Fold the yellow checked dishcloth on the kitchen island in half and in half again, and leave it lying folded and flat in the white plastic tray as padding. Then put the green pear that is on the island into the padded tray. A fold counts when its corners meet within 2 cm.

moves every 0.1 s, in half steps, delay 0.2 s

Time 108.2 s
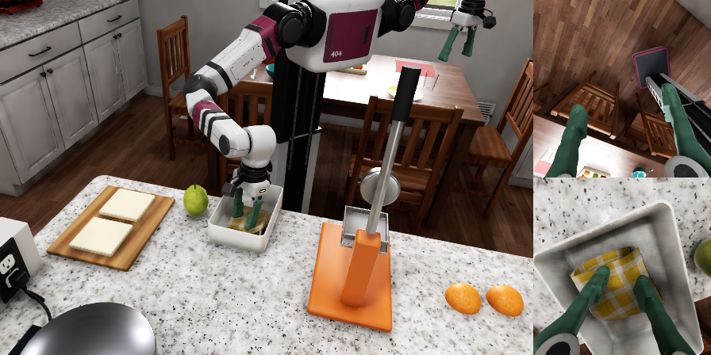C536 R494666435488599490437501578036e462604485 L647594547500600500415500447100e653525605

R466490486492504502500
R472496486494502501500
R484500492
R495500497
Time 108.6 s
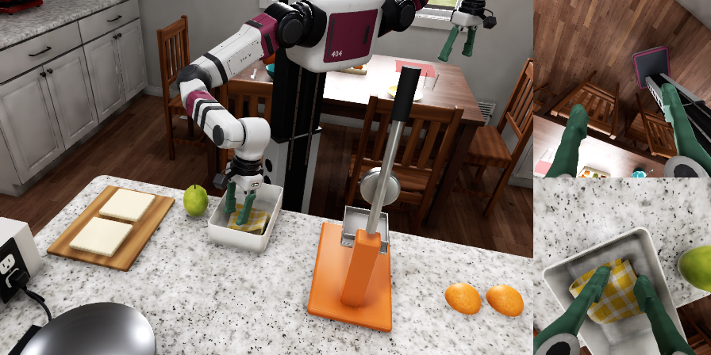C536 R488662432486598485440503580036e459598486 L647594547500600500415500447100e653525605

hold
hold
R500506498500502500510
R497516497500504500500
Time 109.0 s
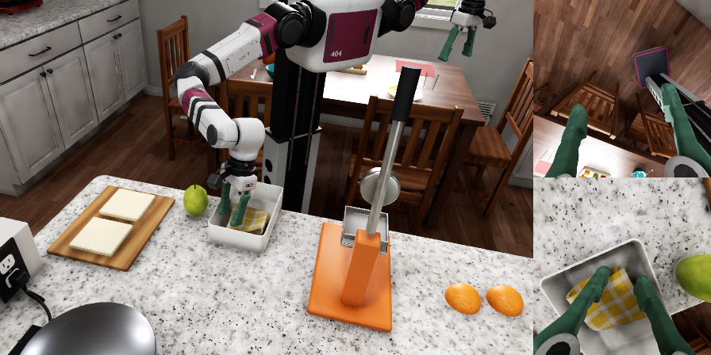C536 R487662431485598485440503580036e459598486 L647594547500600500415500447100e653525605

R497520497
R500520498
R500520500
R500520500
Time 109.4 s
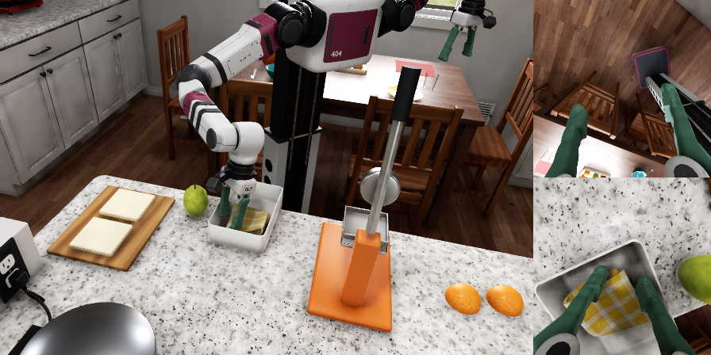C536 R486665431485598485441503581046e460601486 L647594547500600500415500447100e653525605

R500518500
R500516500
R500512502
R501508504
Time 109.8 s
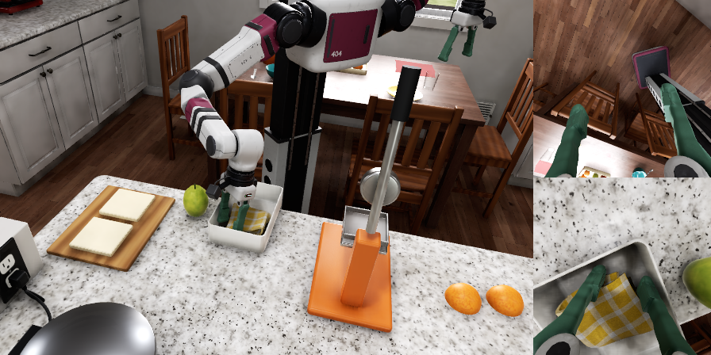C536 R486670431485598485441503581046e461605487 L647594547500600500415500447100e653525605

R501508504
R500508502
hold
hold
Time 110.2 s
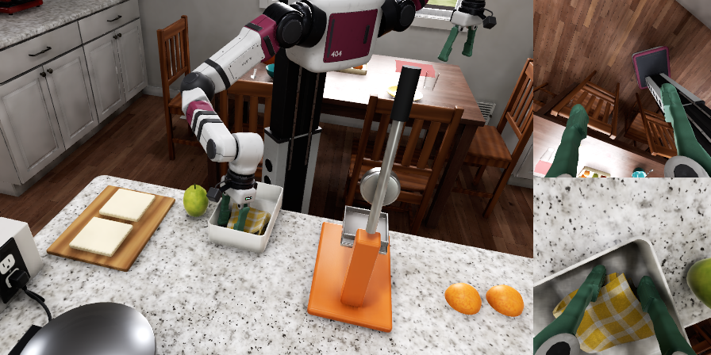C536 R487671431485598485441504581046e462606488 L647594547500600500415500447100e653525605

hold
R500504500500500500490
hold
hold
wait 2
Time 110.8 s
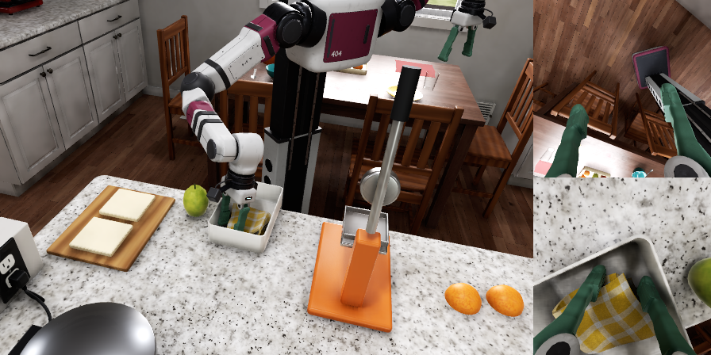C536 R487672431485598484441504581046e461606488 L647594547500600500415500447100e653525605

hold
hold
R498504500
hold
hold
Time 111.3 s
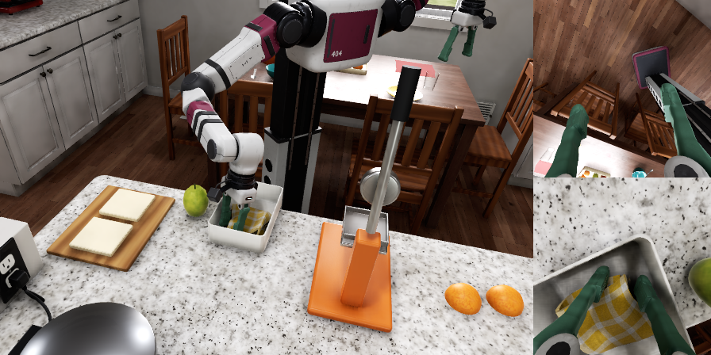C536 R487672431485598484441504581036e461606488 L647594547500600500415500447100e653525605

hold
R498506499498500499500
R498506499493500496500
hold
R498506500
hold
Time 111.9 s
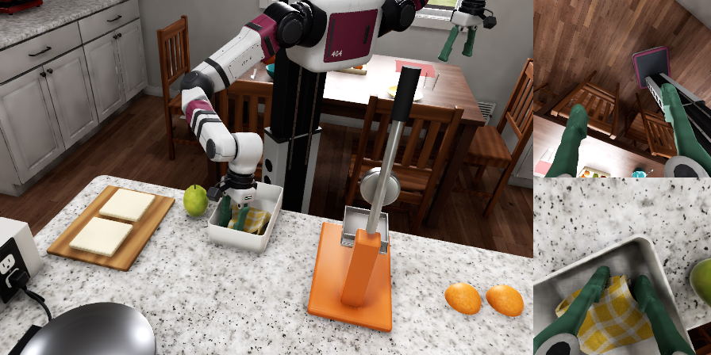C536 R487672431487597481441508581036e460605489 L647595547500600500415500447100e653525605

hold
R498504500500500500490
hold
hold
hold
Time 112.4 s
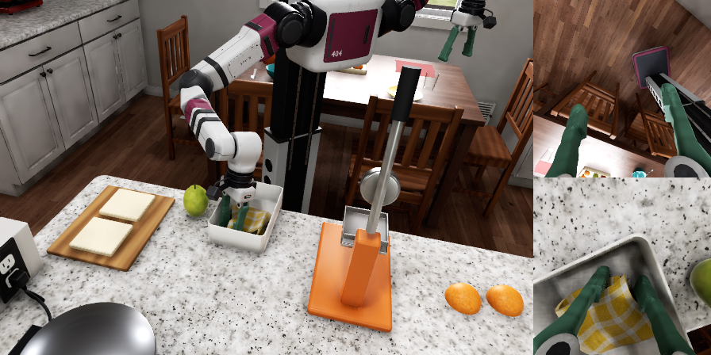C536 R487672431487597481441508580036e460605489 L647595547500600500415500447100e653525605

hold
hold
R500504498500500500497
hold
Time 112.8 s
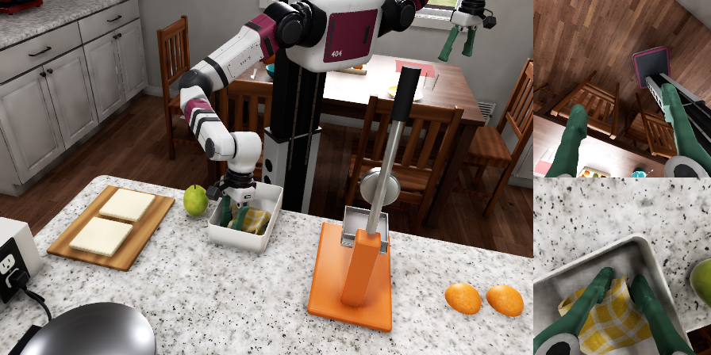C536 R487672431488597481441508580026e460605489 L647594547500600500415500447100e653525605

hold
hold
R498500500
R498494500
R498488500
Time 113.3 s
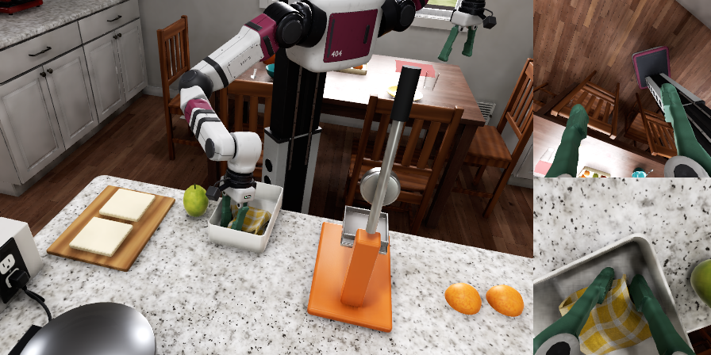C536 R487672431488597481441509580024e460605489 L647594547500600500415500447100e653525605

R498484500
R498476500
R498466500502498500500
R497458505504486501500
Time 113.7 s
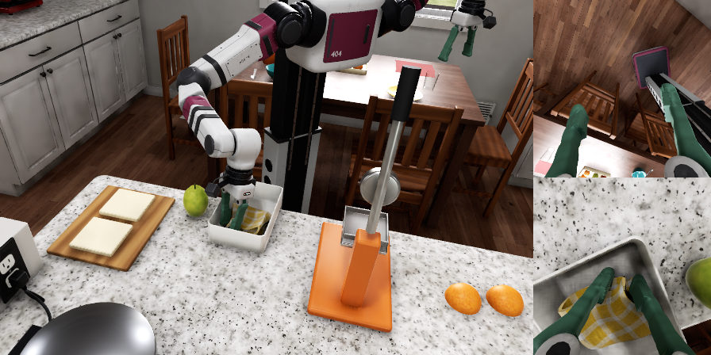C536 R486668431488597481441509580024e458601489 L647594547500600500415500447100e653525605

R496454507509472502500
R491460514511464502500
R486470520511462502500
R481480525509464502500
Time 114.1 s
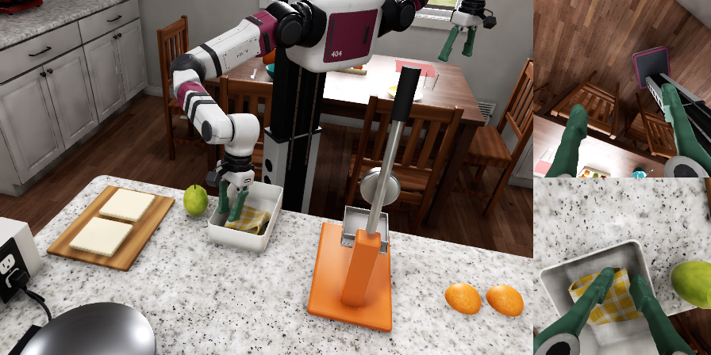C536 R485659433490598484428504569024e455591488 L647594547500600500415500447100e653525605

R482484527508468500500
R488490517506480501500
hold
hold
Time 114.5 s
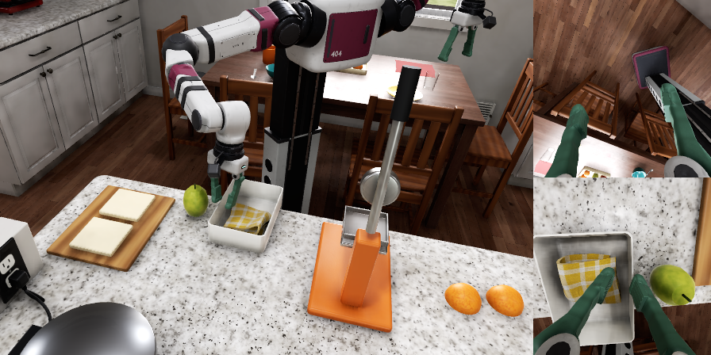C536 R481655438492599487414500551024e452581489 L647594547500600500415500447100e653525605

hold
hold
R493496506500514498500
R486490510501530498500
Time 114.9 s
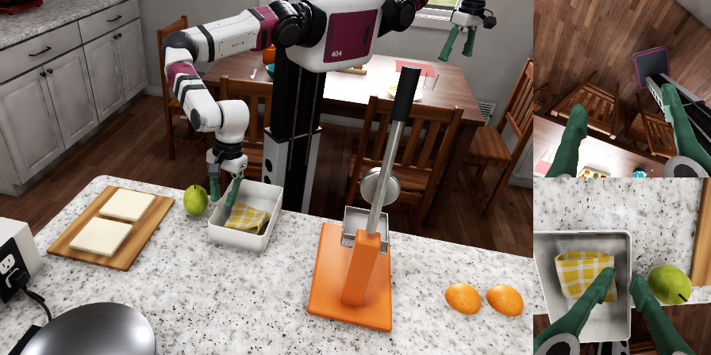C536 R482655438492599488414499551024e452581489 L647594547500600500415500447100e653525605

R484488512501536498500
R486488510501538498500
R486490510502538500500
R484490510502536500500
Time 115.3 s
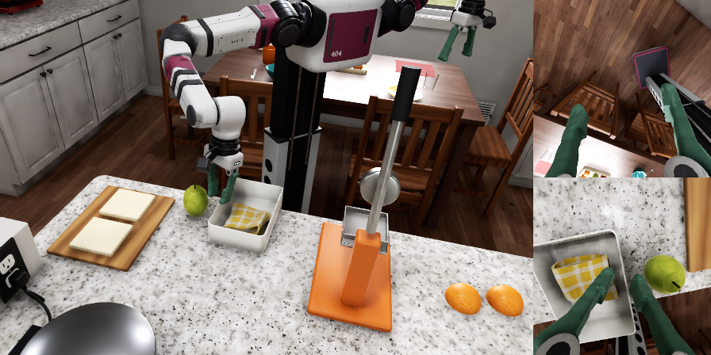C536 R478653440491599491429500571024e451576489 L647594547500600500415500447100e653525605

R484488512501536498500
R486488510501534498500
R491494506502520500500
hold
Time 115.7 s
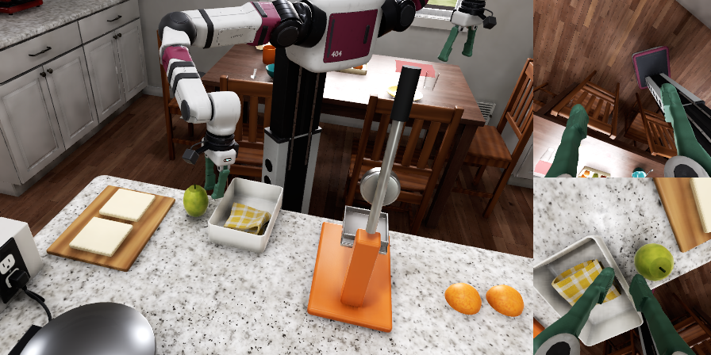C536 R475651442490599494451500587024e451569489 L647594547500600500415500447100e653525605

R500500500500500500500
hold
hold
L500498500
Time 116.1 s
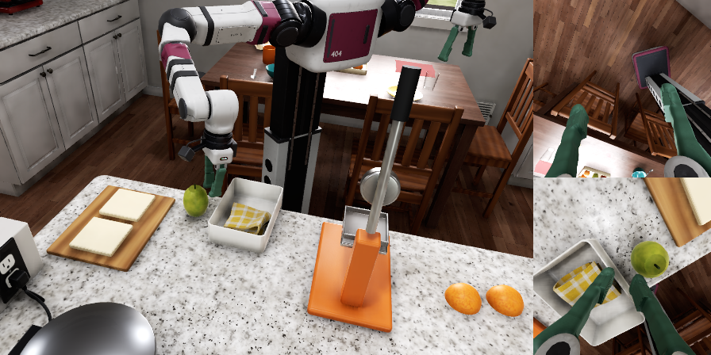C536 R475650442490599495454500589024e451568489 L647594547500600500415500447100e653525605

R500488502e500488500 L500488500e500490500
R500472500e500472500 L500474500e500474500
R500460500e500460500 L500462500e500462500
R500458500e500458500 L500460502e500460500
R500466502e499468502 L500466502e502464500
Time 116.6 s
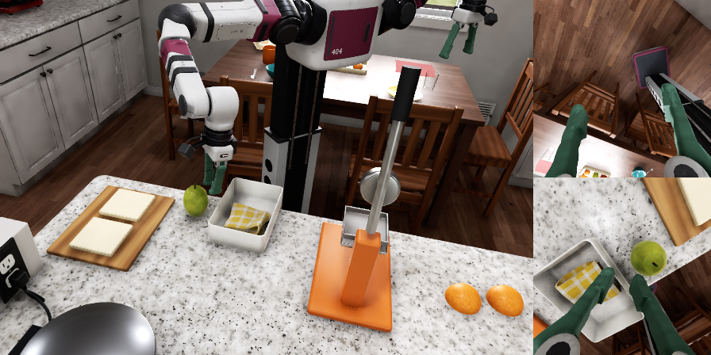C536 R475646442490599495453500588024e451562489 L647590547500600500415500447100e653520605

R500482502e499484502 L500482500e502478500
hold
hold
hold
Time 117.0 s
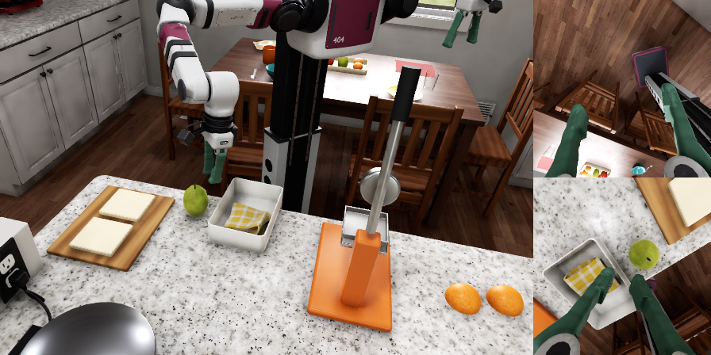C536 R475640443490599495453500588024e451558489 L647584547500600500415500447100e654515605

hold
R489506507500512500540
R480514513500526498540
R477516514500530498540
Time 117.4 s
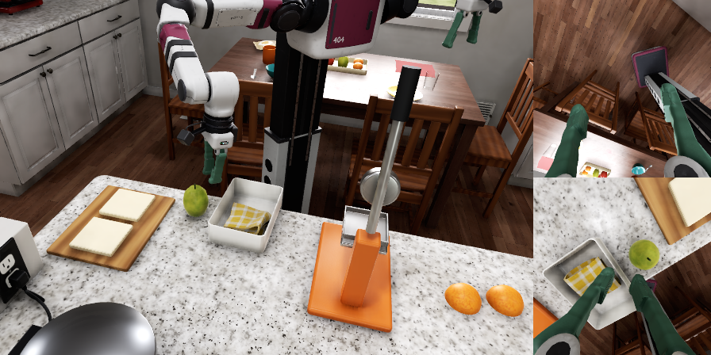C536 R475641443490599495454500589024e451558489 L647585547500600500415500447100e653515605

R477514514500530498540
R477516514500530500540
R477516514500530500540
R477514516501528498540
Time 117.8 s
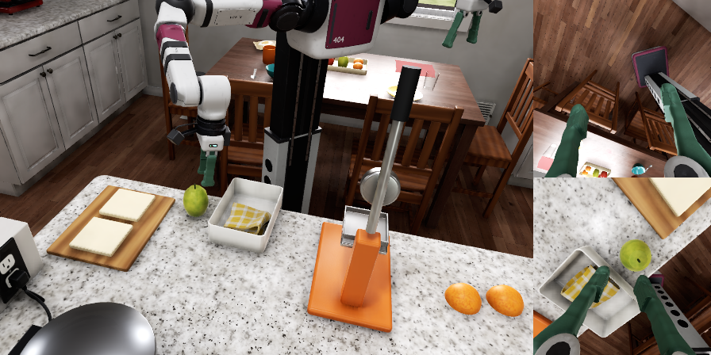C536 R469644446490600497476500597045e450558491 L647584547500600500415500447100e653515604

R479514513501526498537
R488508509500518500500
hold
R500500500
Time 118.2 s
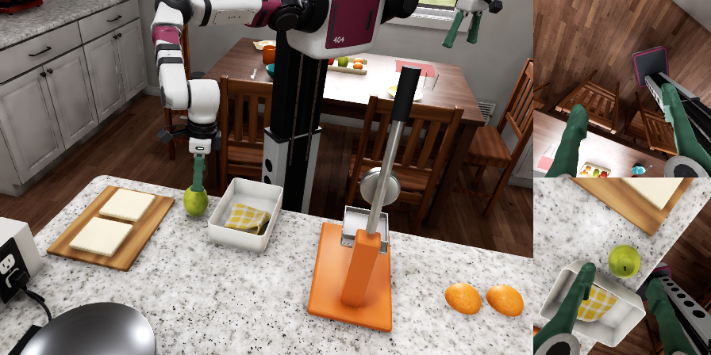C536 R465647449491600500496500600081e449558493 L647584547500600500415500447100e653515604

hold
R500504500
R498528499
R496554499
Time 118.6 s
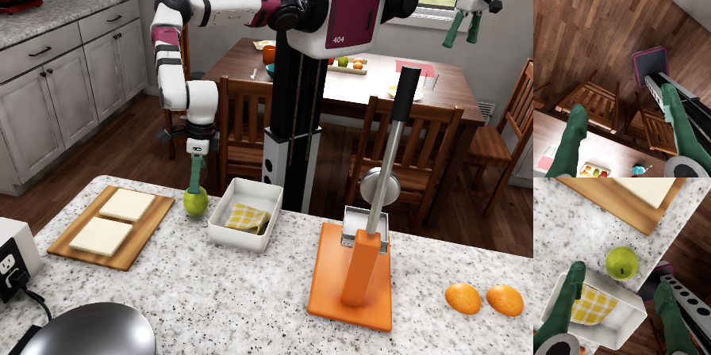C536 R465648449491600500497500600096e449559493 L647584547500600500415500447100e653515605

R496562499
R496558499
R496548499 L500500500
R496540501
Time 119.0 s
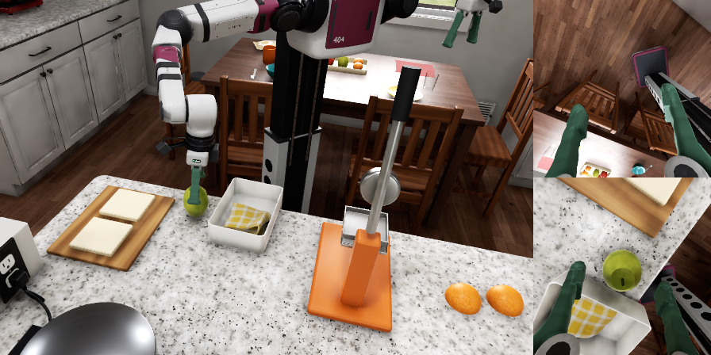C536 R464659449491600500497500600096e449577497 L647584547500600500415500447100e653515605

R498536500
R498532500
R498520500
hold
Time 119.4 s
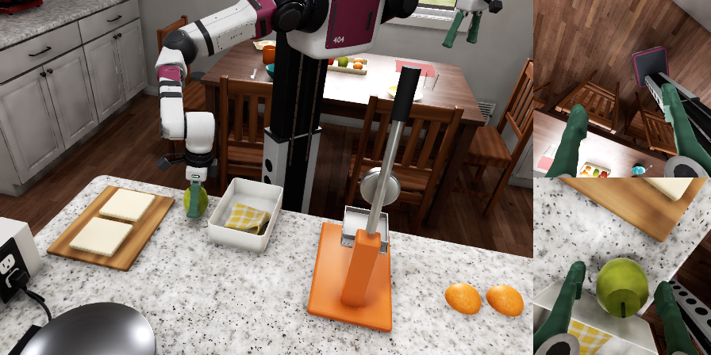C536 R463668449491600500497500600096e451586499 L647584547500600500415500447100e653515605

hold
hold
hold
hold
R500500500500500500463
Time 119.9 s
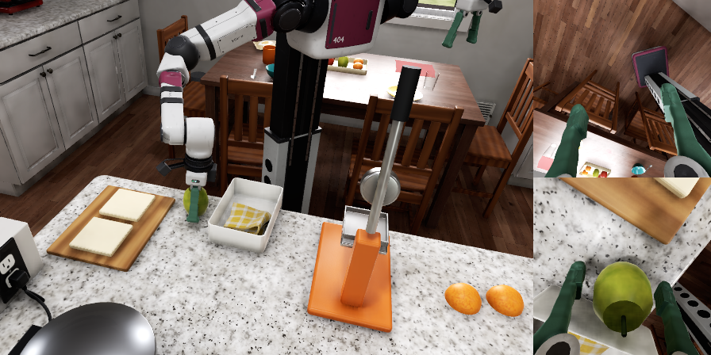C536 R463669449491600500497500600096e451587499 L647584547500600500415500447100e653515605

hold
hold
hold
hold
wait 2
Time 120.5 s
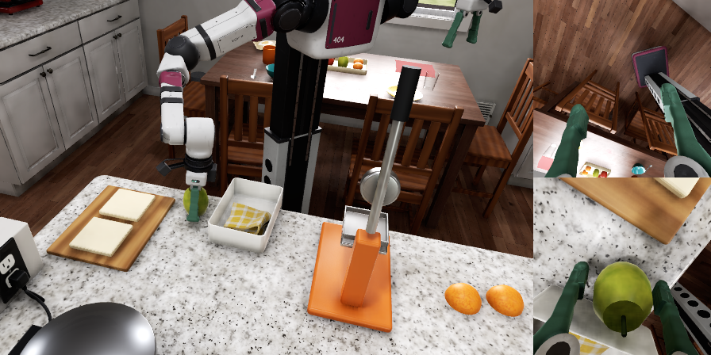C536 R463669449491600500497500600080e451587499 L647584547500600500415500447100e653515605

hold
hold
hold
R500482500
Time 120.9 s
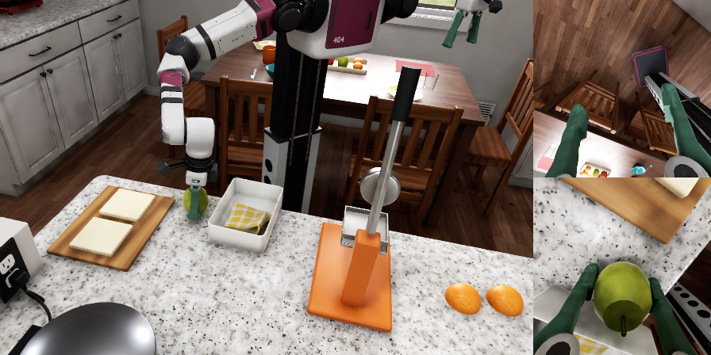C536 R463669449491600500497500600062e451587499 L647584547500600500415500447100e653515605

R500452500500500500496
R504430499
R510422500
R532436495500502500500
